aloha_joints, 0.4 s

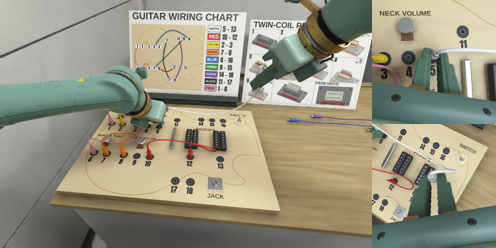R joints 134 50 -102 112 -103 75 -172, 544 -158 221, 47 33 -82, 58 -81 0, 10. L joints 102 33 -94 102 82 -77 79, 614 89 56, 54 -19 -82, -33 -94 0, 10. Torso joints 248. Base. Head 0 41. Camera 190 0 410, 75 0 -66, 0 -100 0
[1.781, 0.576, -1.636, 1.782, 1.434, -1.336, 1.371, 0.09, 2.332, 0.881, -1.774, 1.963, -1.806, 1.302, -3.006, 0.09, 0.248, 0.000, 0.000, 0.000, 0.001, 0.716]

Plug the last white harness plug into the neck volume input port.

[1.769, 0.577, -1.640, 1.783, 1.416, -1.329, 1.375, 0.00, 2.332, 0.880, -1.774, 1.963, -1.806, 1.302, -3.006, 0.00, 0.248, 0.000, 0.000, 0.000, 0.000, 0.716]
